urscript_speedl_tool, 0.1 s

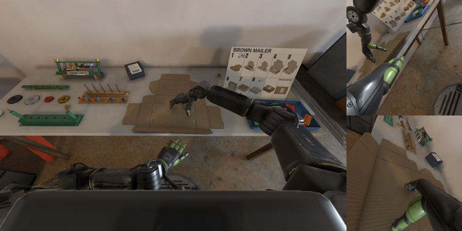R 39 561 427, 4 100 -2, -86 5 51, 96, tips 15 -12 123, 21 106 124, 4 107 125, -13 107 122, -28 104 102. L -2 581 137, 2 100 4, -51 5 -86, 28, tips 56 -104 74, 27 -143 97, 4 -151 105, -17 -145 97, -39 -121 88. Base. Head 0 55. Camera 1297, 0 82 57, 100 0 0

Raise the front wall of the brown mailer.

speedl(in_tool([0.007, 0.031, -0.006, 0.00, -0.03, -0.50]), a=5) # right
rq_move(0) # right
set_thumb([0.000, 0.000, 0.000]) # right
set_index([0.000, 0.000, 0.000]) # right
set_middle([0.000, 0.000, 0.000]) # right
set_ring([0.000, 0.000, 0.000]) # right
set_little([0.000, 0.000, 0.000]) # right
speedl(in_tool([0.013, -0.001, 0.026, 0.00, 0.00, -0.24]), a=5) # left
rq_move(176) # left
set_thumb([0.000, 0.000, 0.000]) # left
set_index([0.000, 0.000, 0.000]) # left
set_middle([-0.001, -0.001, 0.012]) # left
set_ring([0.000, 0.000, 0.000]) # left
set_little([0.000, 0.000, 0.000]) # left
set_base([0.000, 0.000, 0.00])
set_head([0.00, 0.00])
